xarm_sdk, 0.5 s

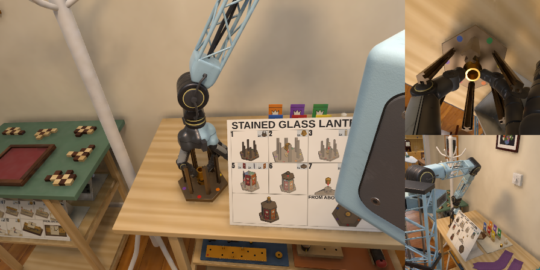R 699 -2 75, 2 5 -100, -26 -96 -6, 24, tips 0 -24 176, 30 116 164, 0 23 178, -30 111 168. Camera 143 308 680, 69 -42 -60, -59 -79 -13
arm.set_servo_cartesian([698.5, -1.7, 75.4, -176.8, -0.1, -15.2])
arm.set_gripper_position(132)
arm.move_thumb(0.0, -24.2, 176.0)
arm.move_index(30.3, 116.1, 164.4)
arm.move_middle(0.0, 22.6, 178.2)
arm.move_ring(-30.3, 111.0, 167.8)

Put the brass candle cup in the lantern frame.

arm.set_servo_cartesian([698.9, -1.4, 70.5, -176.8, -0.2, -15.2])
arm.set_gripper_position(48)
arm.move_thumb(0.0, -21.7, 175.5)
arm.move_index(30.3, 115.8, 165.0)
arm.move_middle(0.0, 17.8, 176.2)
arm.move_ring(-30.3, 110.1, 167.5)
